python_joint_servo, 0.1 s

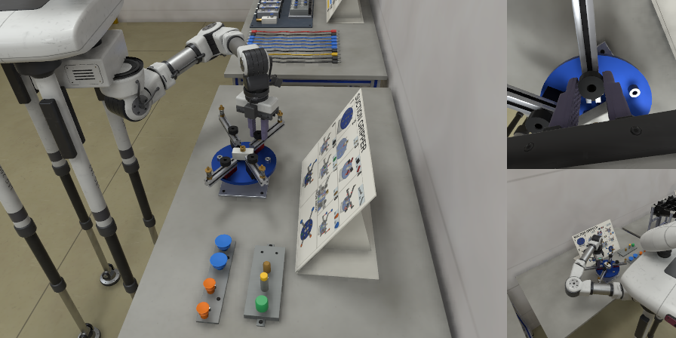R joints -53 99 73 123 73 99 46, 619 -62 132, 0 0 -100, 88 -48 0, 27. Torso joints 592. Base. Camera 661 -1060 820, -5 77 -63, 100 2 -5
arm.servo_j([-0.932, 1.729, 1.277, 2.144, 1.276, 1.729, 0.811])
arm.gripper.move(0.027)
torso.move(0.592)
base.move(0.000, 0.000, 0.000)

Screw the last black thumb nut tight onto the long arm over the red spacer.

arm.servo_j([-0.938, 1.767, 1.295, 2.141, 1.256, 1.694, 0.997])
arm.gripper.move(0.000)
torso.move(0.591)
